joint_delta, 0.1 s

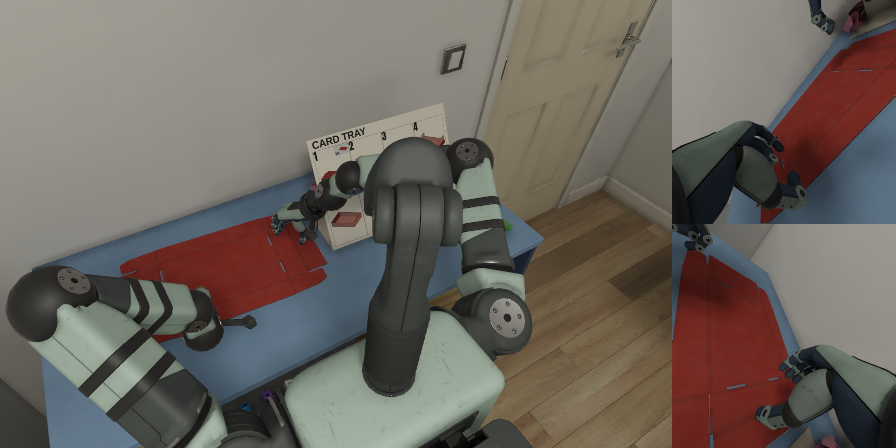R joints 118 32 60 102 37 5 -52, 559 -71 118, 6 4 -100, 83 56 7, 53, tips 13 7 105, 18 72 105, 3 72 105, -10 73 102. L joints 136 28 29 139 36 47 -4, 464 173 82, 26 -2 -97, -96 6 -26, 20, tips 14 -17 90, 14 -61 91, 5 -37 63, -8 -33 55. Torso joints 742. Base. Camera -152 192 911, 62 -34 -71, -48 -88 0

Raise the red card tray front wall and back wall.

R463412507376479436452501t500500500i500500500m500501500r500500500 L500500500500500500500501t500500500i499500500m500500500r500500500 B500500500
